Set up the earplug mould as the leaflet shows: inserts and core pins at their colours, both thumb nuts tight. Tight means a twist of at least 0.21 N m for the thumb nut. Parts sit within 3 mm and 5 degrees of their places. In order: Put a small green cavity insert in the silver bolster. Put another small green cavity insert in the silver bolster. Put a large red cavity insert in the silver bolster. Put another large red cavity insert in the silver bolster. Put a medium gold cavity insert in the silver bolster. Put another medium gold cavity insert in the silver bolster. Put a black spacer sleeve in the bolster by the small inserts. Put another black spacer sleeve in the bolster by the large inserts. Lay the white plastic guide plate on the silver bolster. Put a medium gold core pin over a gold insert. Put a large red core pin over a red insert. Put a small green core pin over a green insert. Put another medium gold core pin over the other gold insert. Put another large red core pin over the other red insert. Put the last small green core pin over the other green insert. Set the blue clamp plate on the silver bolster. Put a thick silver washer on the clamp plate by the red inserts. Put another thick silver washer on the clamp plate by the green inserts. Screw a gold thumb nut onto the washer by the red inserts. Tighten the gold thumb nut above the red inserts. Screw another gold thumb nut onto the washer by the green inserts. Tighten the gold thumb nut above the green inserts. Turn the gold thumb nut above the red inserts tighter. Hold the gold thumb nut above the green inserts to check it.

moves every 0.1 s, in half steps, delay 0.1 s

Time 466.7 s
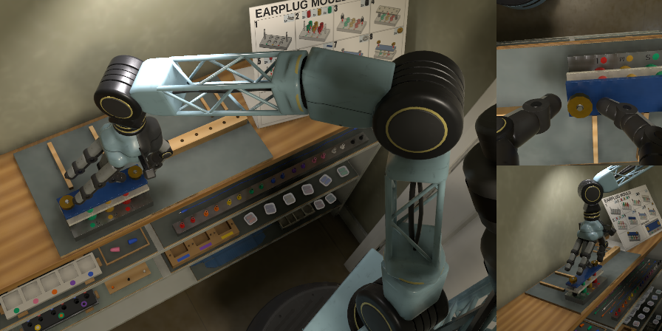C560 R473752388500600500409500458041t500467676i530625657m500531678r470624658e578644362

hold
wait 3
Rm500501500
R499500502t500503500m500497500
R497500501t500507500m500494500
Rt500510500m500490500
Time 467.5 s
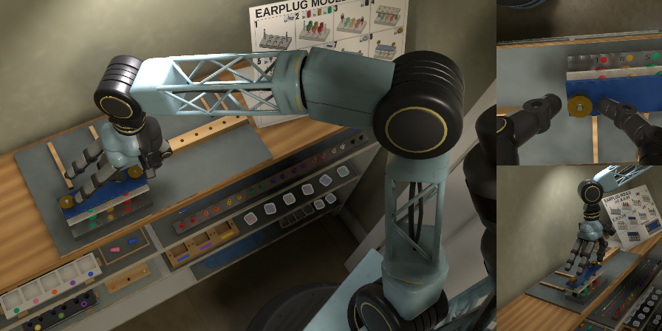C560 R472752388500600500409500458037t500469676i530625657m500529678r470624658e578644362

Rt500511500m500489500
Rt500504499i500498501m500493498r500499500
Rt500511496i500494505m500483493r500497503
Rt500518492i500493506m500472487r500493505
Rt500520491i500492506m500470486r500492506
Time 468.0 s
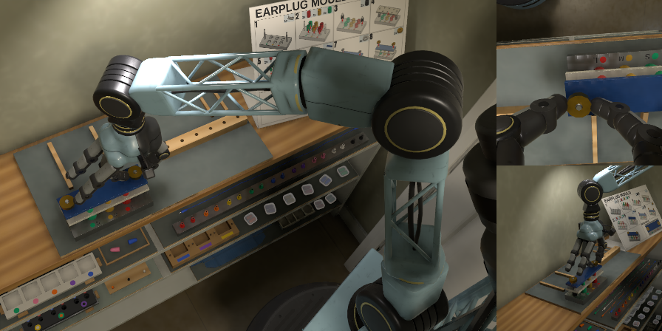C560 R472753388500600500409500458023t500475675i530620661m500522677r470620662e577644362

Rt500521492i500492506m500469487r500492506
Ri500492506r500492505
Ri500492505r500492505
Ri500492505m500470486r500492505
R500496500i500492505r500492505
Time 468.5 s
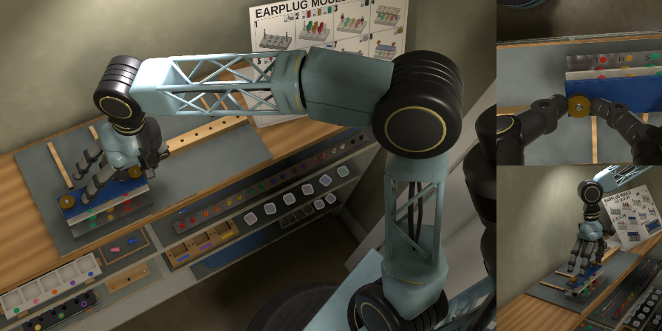C560 R472753388500600500409500458022t500476675i530608669m500521677r470607670e577644362

Ri500492505r500492505
Ri500492505r500493504
hold
hold
R500496500500538500500
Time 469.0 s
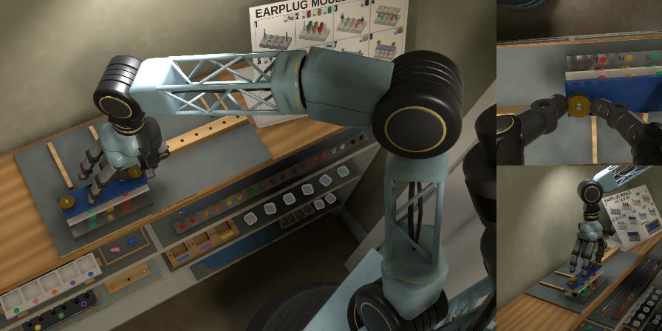C560 R472752388500600500409500458022t500476675i530598675m500521677r470599675e578644362

R500496500500570500500
R500496500500556500500
hold
hold
hold
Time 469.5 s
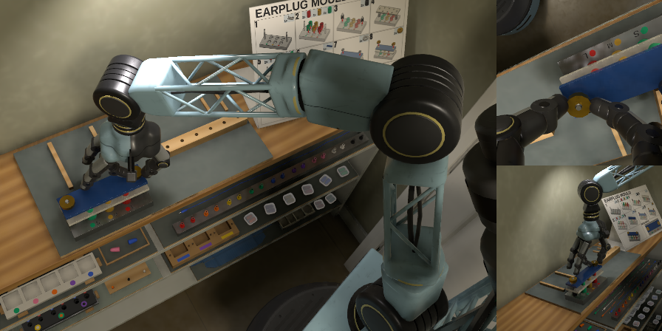C560 R472752388500600499400500491022t500476675i530598675m500521677r470598675e577643360

R500496500500538500500
R500496500500572500500
R500496500500556500500
R500496500500522500500
hold
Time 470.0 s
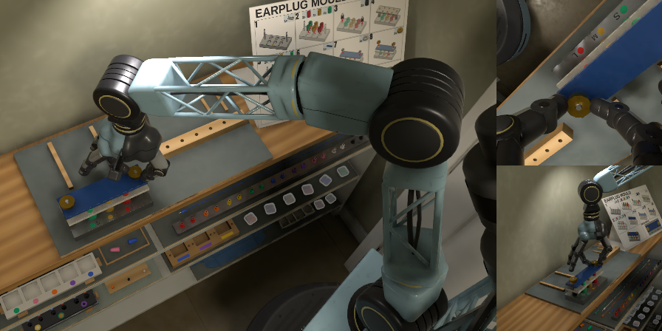C560 R472752388500600499403500526023t500475675i530598675m500521677r470598675e576643358

hold
R500496500500538500500e500500500
R500496500500570500500
R501496498500556500500
hold
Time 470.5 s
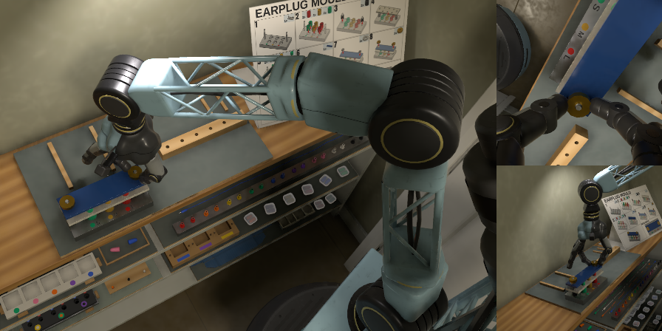C560 R472752388500600500417500556023t500475675i530598675m500522677r470598675e576643357

R500496500500506500500
hold
hold
R500496500500536500500
R500496500500570500500
R501496498500558500500
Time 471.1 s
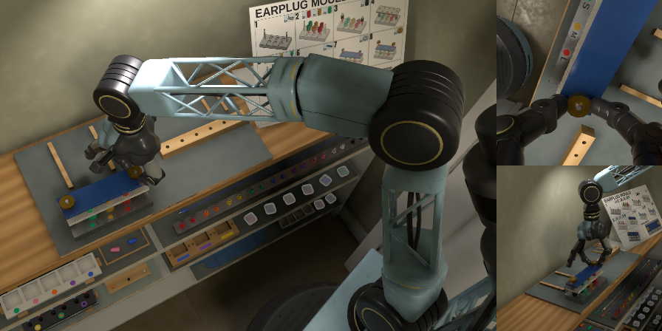C560 R472752388500600500429500571023t500475675i530598675m500522677r470598675e575643355

R500496500500524500500
hold
hold
R500496500500538500500
R500496500500570500500
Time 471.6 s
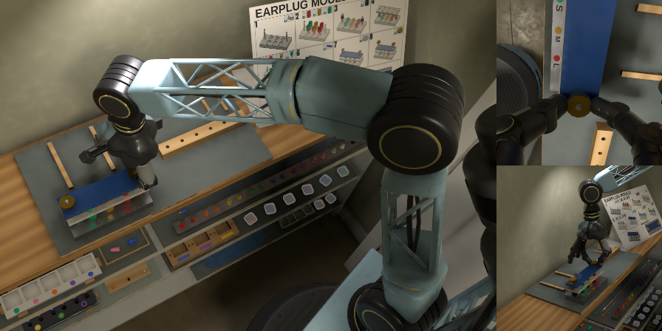C560 R472752388499600500445500583023t500475675i530598675m500522677r470598675e575643354

R498496499500558500500
hold
R504498500
hold
Rt500517493i500499500m500473489r500499500
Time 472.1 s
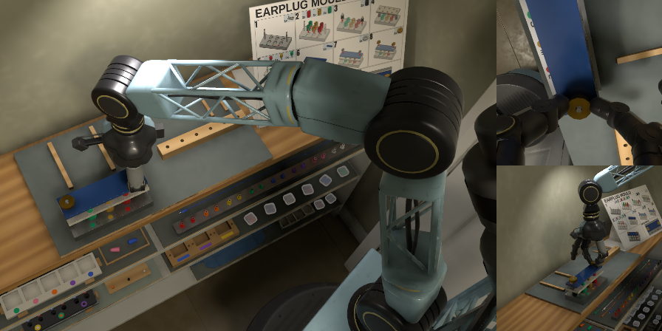C560 R471752388499600500474500597023t500476675i530597676m500522678r470597675e574642353

Rt500507497m500488496
Rt500499500i500501500m500499500r500501500
Ri500501500m500500499r500501500
Rt500499500m500500499
Rm500500499
Rt500498500m500501500
Rt500495500i500506497m500504500r500506497
Rt500494500i500514492m500505500r500514491
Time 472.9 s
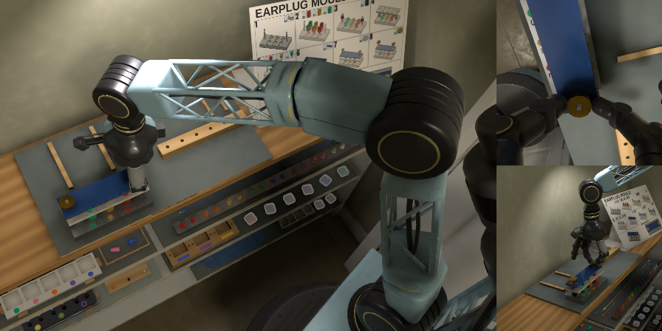C560 R471752388499600500474500597029t500473676i530599675m500525677r470599675e574642353

Rt500496500i500514491r500519487
Ri500511493r500517488
Ri500512490r500513490
Ri500514489r500508493
R500500500500482500500r500505496
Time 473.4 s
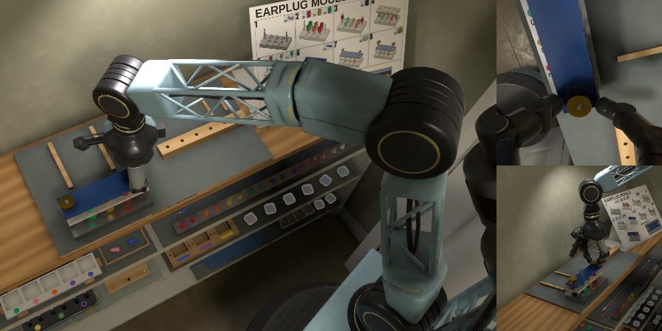C560 R471752388499600500474500597037t500469676i530616664m500529677r470622660e574642353

R500500500500458500500i500509493
R502500501500444500500
R502502501500444500500
R502502501500462500500
R500500500500484500500
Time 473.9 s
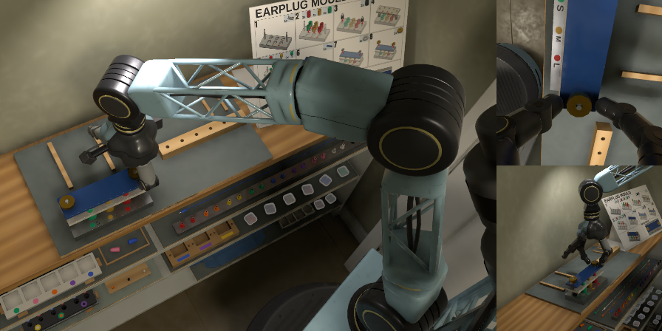C560 R472752388499600500437500578037t500469676i530624657m500529677r470625657e575643355

hold
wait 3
Rt500502500m500498500
Rt500506500m500495500
Rt500509500m500492500
Rt500510500m500490500
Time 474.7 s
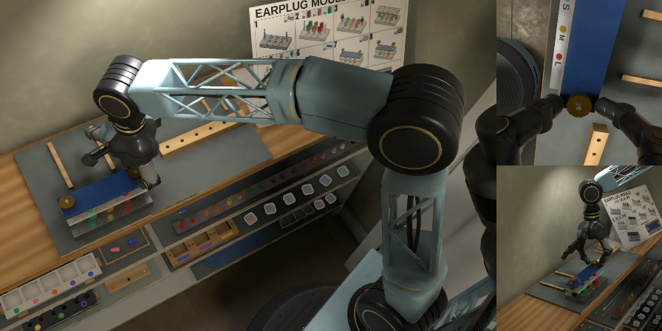C560 R472752388499600500436500577032t500472676i530625657m500527677r470625657e575643355

Rt500504499i500499501m500494499
Rt500510496i500494505m500485494r500496503
Rt500518492i500493506m500473487r500493506
Rt500520491i500492506m500471486r500492507
Rt500522491i500492506m500469486r500492506
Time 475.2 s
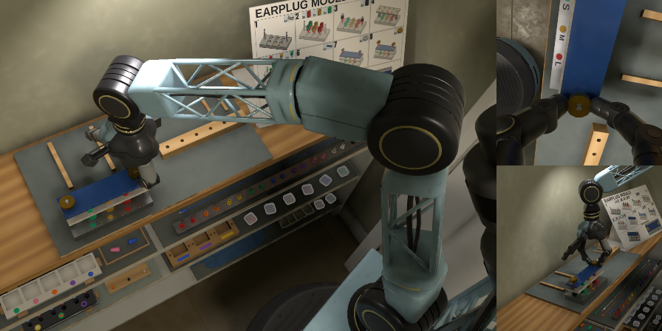C560 R472752388499600500436500577022t500476675i530619661m500521677r470620661e575643355

Rt500521492i500492506r500492506
R500498500500510500500i500492505r500492506
R500498500500534500500i500492505r500492505
R500498500500544500500i500492505r500493505
R500498500500528500500i500492505r500497502
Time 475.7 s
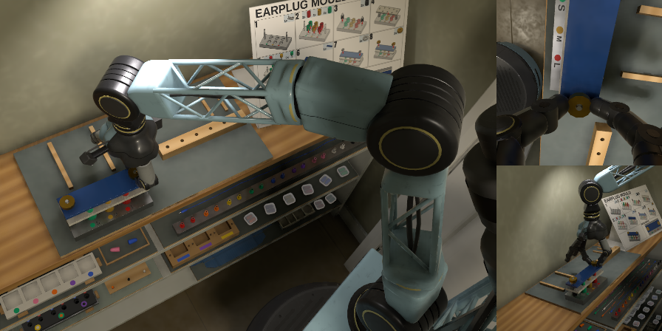C560 R472752388499600500448500586022t500476675i530608669m500522677r470608670e575642354

Ri500492505r500497502
Ri500491504r500501499
hold
R500500500500512500500
R500500500500536500500
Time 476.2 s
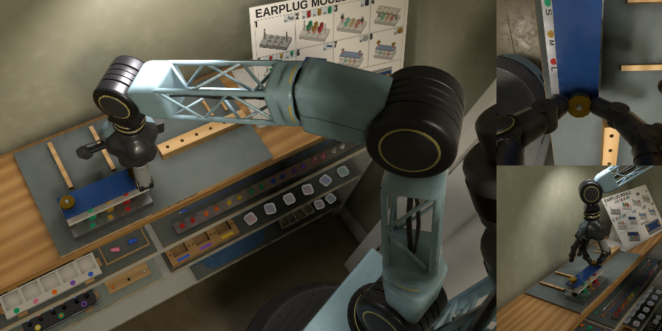C560 R472752388499600500455500589022t500476675i530595676m500522677r470603674e575642353

R500498500500546500500
R500498500500530500500
hold
hold
Rt500518493i500499501m500473489r500505497
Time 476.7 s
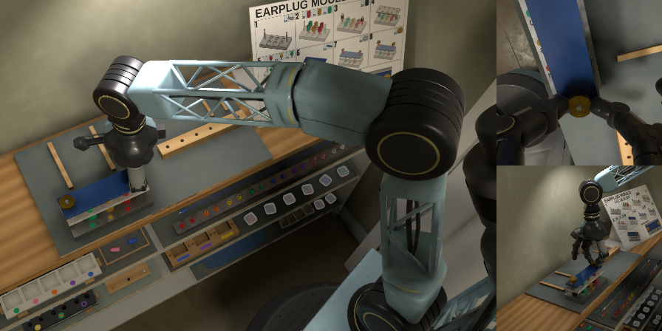C560 R471752388499600500476500597022t500476675i530595676m500522677r470603674e574642352

Rt500508497i500500501m500488496r500502499
Rt500499500i500500499m500500501r500499500
Ri500500499m500501500r500498501
Rt500499500
Ri500501500m500500499r500497502
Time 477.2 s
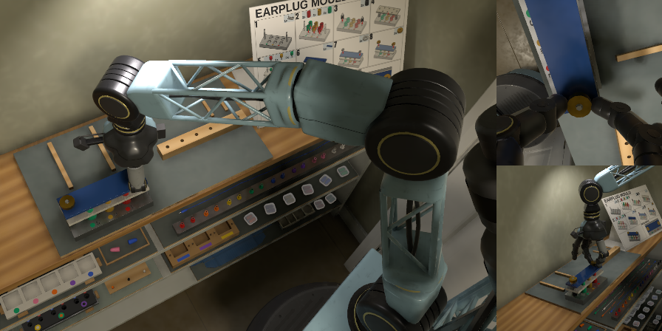C560 R471752388499600500476500597027t500474676i530595675m500524678r470603673e574642352

Rt500498500i500504499m500502500r500501500
Rt500494500i500509496m500506500r500508495
Rt500492500i500515492m500508500r500510493
Rt500494500i500516490m500505500r500515489
Rt500497500i500516490r500510492
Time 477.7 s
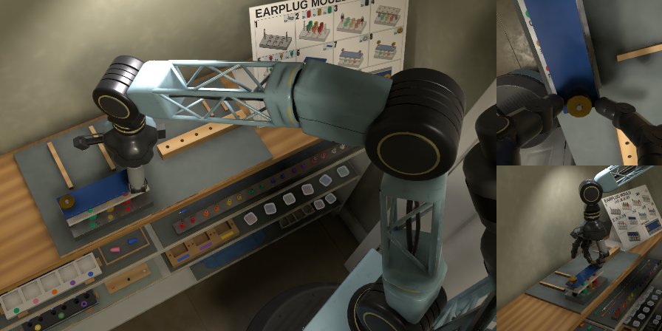C560 R471752388499600500477500597040t500467676i530609669m500531678r470609670e574642352

Ri500512491r500510493
Ri500510493r500514489
Ri500507494
Rr500509492
hold
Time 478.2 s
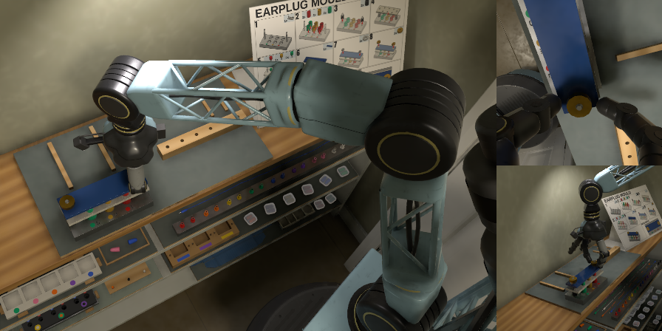C560 R471752388499600500477500597041t500467676i530622659m500531678r470622659e574642352

Ri500504496r500503497
Ri500505496r500504496
hold
hold
R500494500i500501499
R500488500500498500500
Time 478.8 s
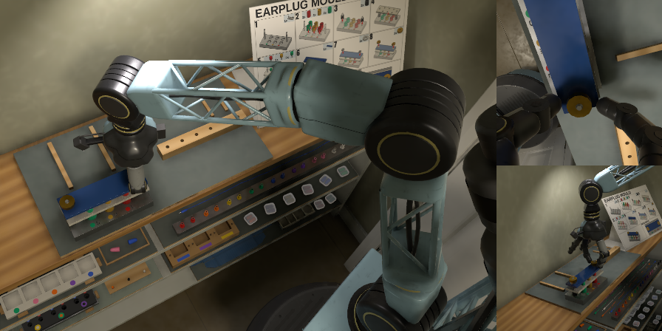C560 R471752388499600500477500597041t500467676i530625656m500531678r470621660e574642352

R500478500500496500500
R500474500500494500500
R488476493500490500500
R473484483498482499500
R457494474499476497500e474512519
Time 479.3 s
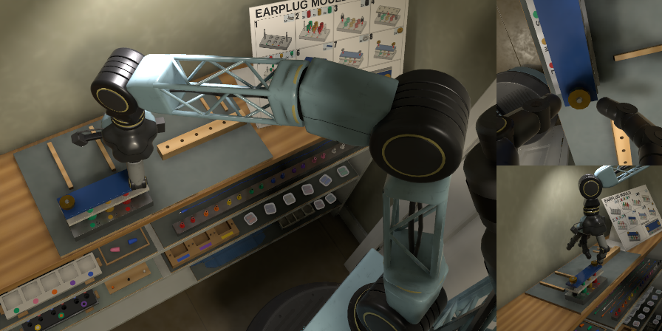C560 R470746387499600500470500595041t500467676i530625656m500531678r470621660e574642352

R447498468500472500500
R442500464500470500500
R443498463500468500500
R442500464500470500500
R443500467499470502500
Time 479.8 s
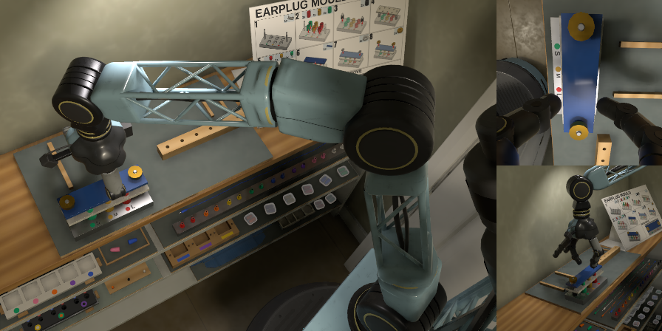C560 R455746378500600500445500584041t500467676i530625656m500531678r470621660e564647357

R441500466499470502500
R444500465500470500500
R455506470500480500500
R469514478499492502500
R484518488
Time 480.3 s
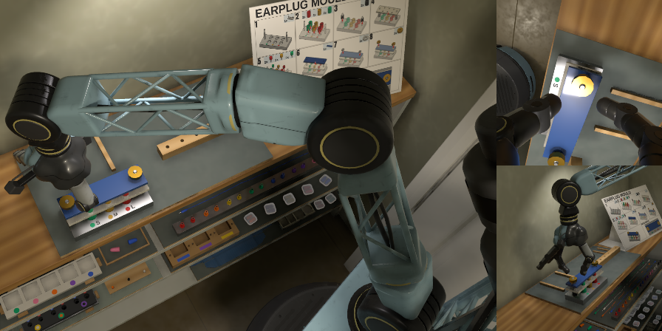C560 R442747370501600499427501569041t500467676i530625656m500531678r470621660e553653359

R493516496
R500516500
R502516501
R500514500
R500510500
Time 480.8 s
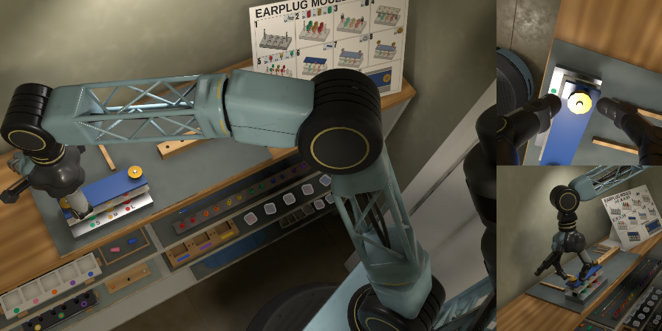C560 R440751369500600499427501569041t500467676i530625656m500531678r470621660e552654359

R500506500
hold
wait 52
Rt500503500m500498500r500503497
R502500501t500506500m500495500
Rt500509500m500491500
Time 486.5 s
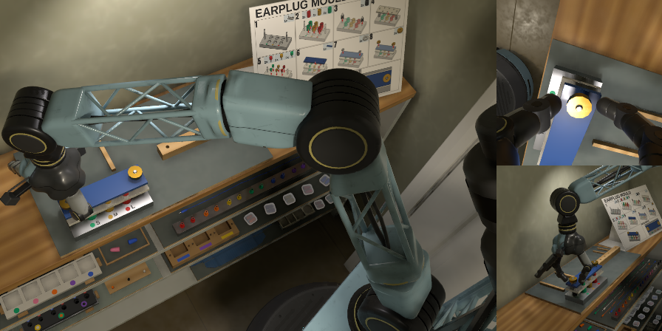C560 R440752369500600499427500569037t500469676i530625656m500529678r470621660e552654359

R502498501t500511500m500489500
Rt500504499i500499501m500495499
Rt500510497i500495504m500485495r500501499
Rt500517493i500493506m500474488r500497502
Rt500520492i500493506m500469486r500494505
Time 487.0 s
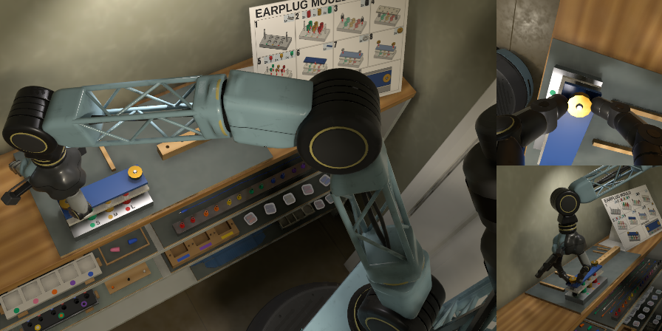C560 R440752369500600499427500569022t500476675i530621660m500522677r470618663e552654359

Rt500521492i500492506m500469486r500493505
Ri500492506r500495503
Ri500492506r500496503
Ri500492505r500493504
R500498500500506500500i500492505r500493504
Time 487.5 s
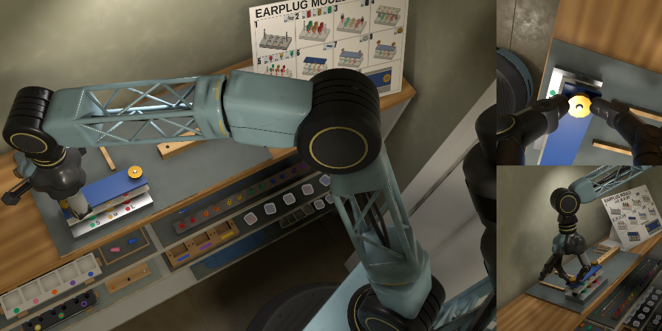C560 R440753369500600499428500569021t500477675i530610668m500521677r470609669e552654359

R500498500500520500500i500492505r500496502
R500498500500526500500i500492505r500496502
Rr500495503
hold
R502498501500502500500
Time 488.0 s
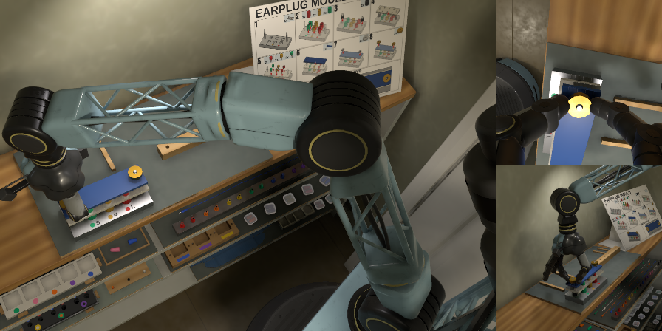C560 R440753369500600499437500577021t500477675i530600675m500521677r470600674e552653358

hold
R502498501500508500500
R500498500500522500500
R500498500500528500500
R500498500500518500500
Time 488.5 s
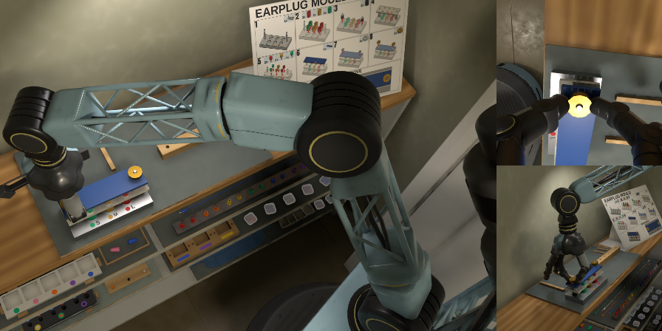C560 R440752369500600499446500584022t500477675i530599675m500522677r470599675e552653357

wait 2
Rt500513496m500481493
Rt500502499m500496499
Rt500499500m500501500
hold
Rt500499500
Rm500500499
Rt500496500m500503500
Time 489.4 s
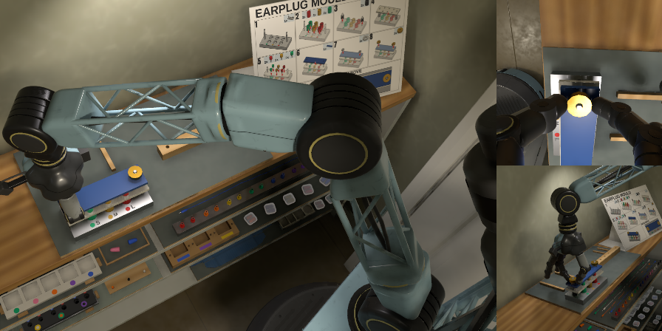C560 R440752369500600499449500586027t500474676i530599675m500524677r470599675e552653357

Rt500492500i500511493m500508500r500512493
Rt500491500i500514491m500509501r500515491
Rt500495500i500515490m500505501r500514491
Ri500515489r500510492
Ri500512490r500508494
Ri500509493r500510492
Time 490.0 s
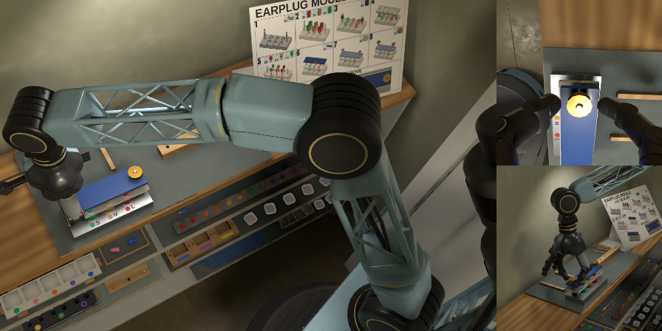C560 R440752369500600499449500586042t500466676i530618663m500532678r470615665e552653357

Ri500505496r500508493
R500498500
R500492500
R500484500r500505496
R502478501r500505496
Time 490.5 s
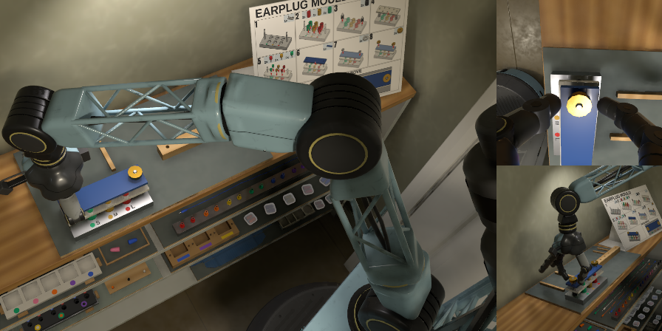C560 R440751369500600499449500586042t500466676i530625657m500532678r470620661e552653357

R502476501
R500474500r500502498
R500474500
R500480500
R500488500
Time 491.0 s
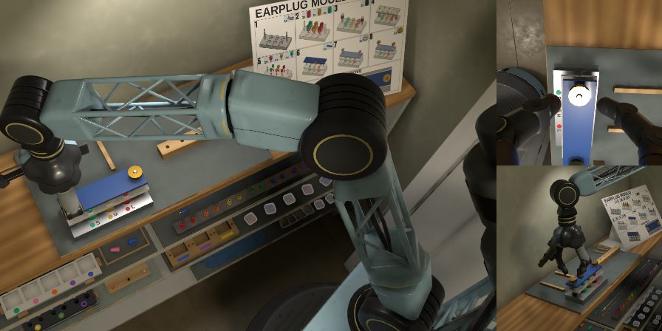C560 R440745369499600500449500586042t500466676i530625657m500532678r470625657e553652356

hold
hold
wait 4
R500502500
hold
hold
